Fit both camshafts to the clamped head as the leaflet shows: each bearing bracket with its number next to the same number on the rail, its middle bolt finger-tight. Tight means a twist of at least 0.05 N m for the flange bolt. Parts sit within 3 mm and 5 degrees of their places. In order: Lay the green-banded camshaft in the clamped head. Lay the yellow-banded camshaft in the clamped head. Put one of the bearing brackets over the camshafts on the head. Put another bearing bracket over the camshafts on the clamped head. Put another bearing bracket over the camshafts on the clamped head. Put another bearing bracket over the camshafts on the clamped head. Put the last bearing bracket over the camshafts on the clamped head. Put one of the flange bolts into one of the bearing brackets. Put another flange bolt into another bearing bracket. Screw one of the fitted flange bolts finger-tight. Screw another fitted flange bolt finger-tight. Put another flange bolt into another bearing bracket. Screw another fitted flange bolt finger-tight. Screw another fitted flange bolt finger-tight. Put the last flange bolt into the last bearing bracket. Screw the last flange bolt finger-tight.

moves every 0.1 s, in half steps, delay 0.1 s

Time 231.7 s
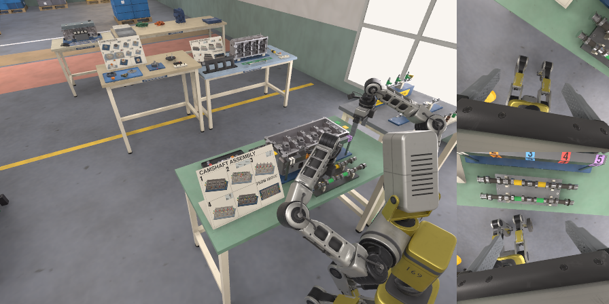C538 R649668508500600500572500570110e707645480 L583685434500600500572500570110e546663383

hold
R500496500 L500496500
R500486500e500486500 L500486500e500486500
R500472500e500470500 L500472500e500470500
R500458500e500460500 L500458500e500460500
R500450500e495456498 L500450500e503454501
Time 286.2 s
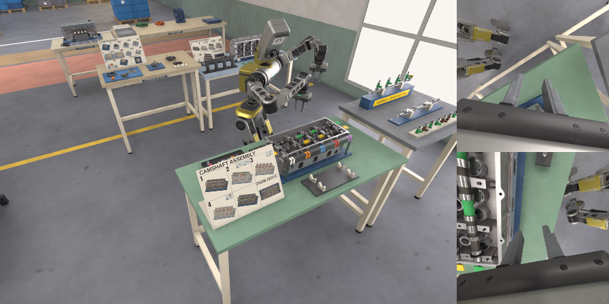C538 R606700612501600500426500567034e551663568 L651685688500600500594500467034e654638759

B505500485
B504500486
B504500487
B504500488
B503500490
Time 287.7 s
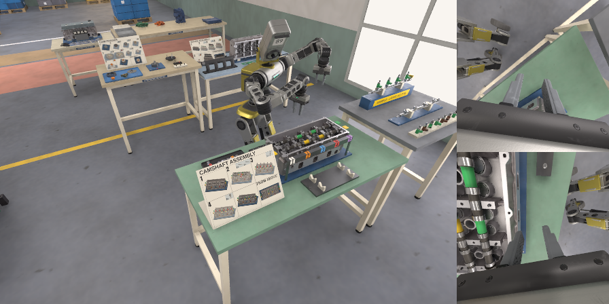C538 R602700605501600500432500574034e544663567 L654685677500600500591500458034e663638748

hold
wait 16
R470508485500512500493
R436516468500524500500
R409522456500534500500
R397526446500540500500
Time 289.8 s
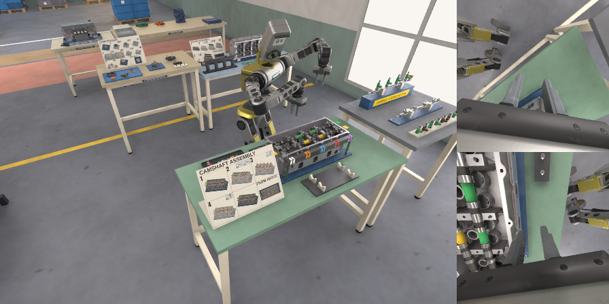C538 R595701602501600500439501579027e535664566 L654685677500600500591500458034e663638748

R391530442500542500500
R389530443501542502500
R392526442501542502500
R395526443500542500500
R393528443500542500500
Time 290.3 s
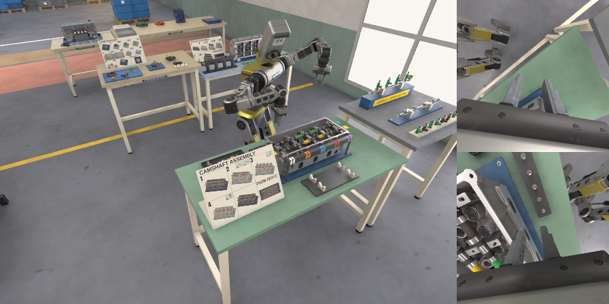C538 R564710585501600500478500597027e489665579 L653685677500600500591500458034e663639748

R391528444501542502500e399490589
R392530446501542502500
R390532447498542501500
R390530447498542501500
R392528446498542501500e462494568
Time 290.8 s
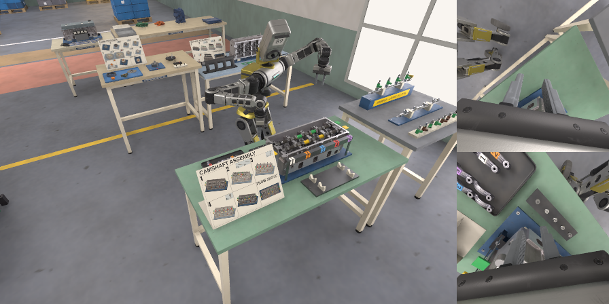C538 R537717572501600500513500599027e470662599 L653685677500600500591500458034e663639748

R391526449501542502500e472500556
R389524449501542502500e480498545
R393528448500542500500e486498534
R394532445498542501500e493504518
R392530446498542501500e497504508
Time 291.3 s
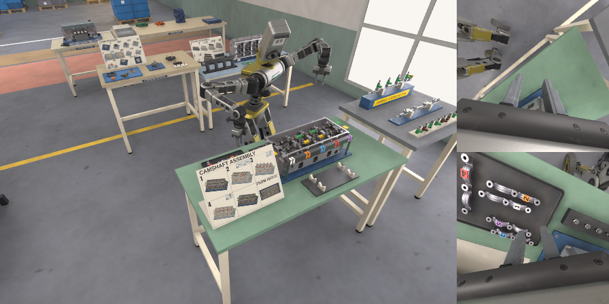C538 R504726556501600501554499584027e462661614 L653685677500600500591500458034e663639748

R389530449500542500500e499506503
R392532450501542502500e502512490
R402532448499540503500e508514477
R418538457498534501500
R440542467498526501500
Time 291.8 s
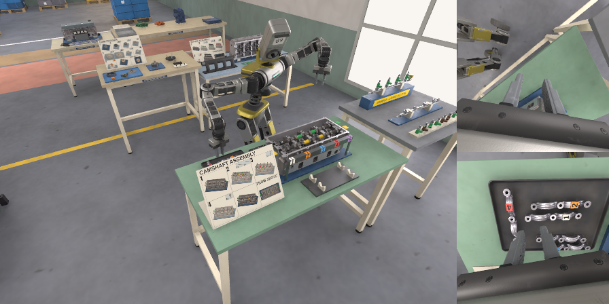C538 R475735543500600500582499557027e463664611 L653685677500600500591500458034e663639748

R467544479498514501500
R489544489
R499528494
hold
hold
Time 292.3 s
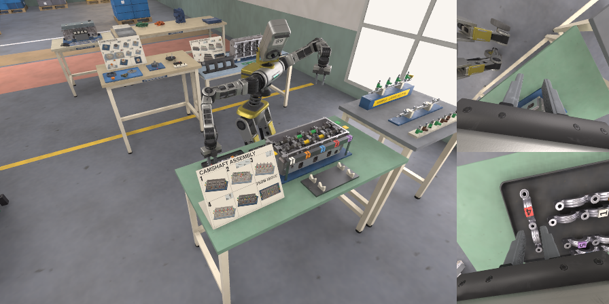C538 R469744539500600500587500549027e465667607 L653685677500600500591500458034e663638748

hold
hold
R501520502
R502538504
R501544502e505516491
R500536500e505516491
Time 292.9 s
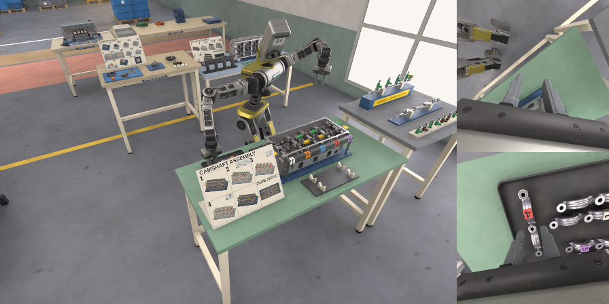C538 R469749539500600500587500550027e465668606 L653685677500600500591500458034e663638748

R500520500501500502500e504510494
R500506500
hold
hold
R502500499500500500473
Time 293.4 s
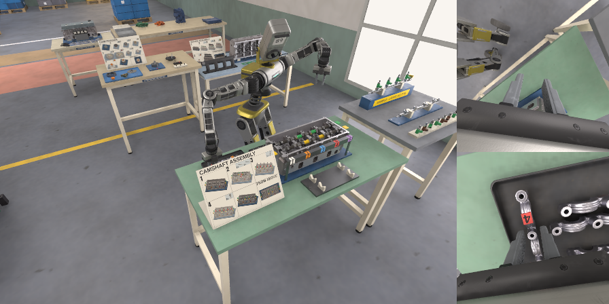C538 R469753539499600500587500550027e466670605 L653685677500600500591500458034e663638748

hold
R500500500
hold
R500496500
R501474502499500498500
R506450504499496498500
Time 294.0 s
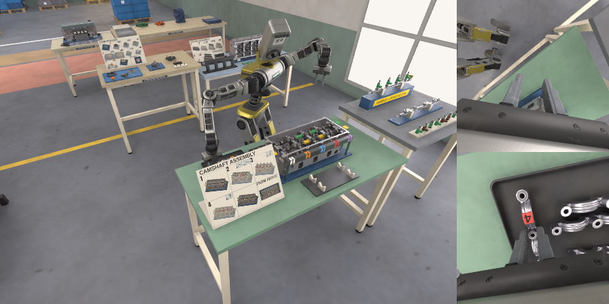C538 R469752539500600500587500550016e465669606 L653685677500600500591500458034e663638748

R525434507500482500500
R550426511500466500500
R575422518500454500500e493480518
R590422522502446499500e495488513
R593420525502442499500
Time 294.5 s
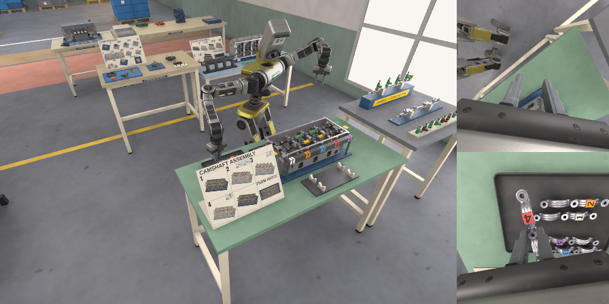C538 R482734542500600499570500572016e463663611 L653685677500600500591500458034e663639748

R593420524502440499500
R593424525502440499500
R597426524502440499500e511500476
R601434522500440500500
R604442521500440500500
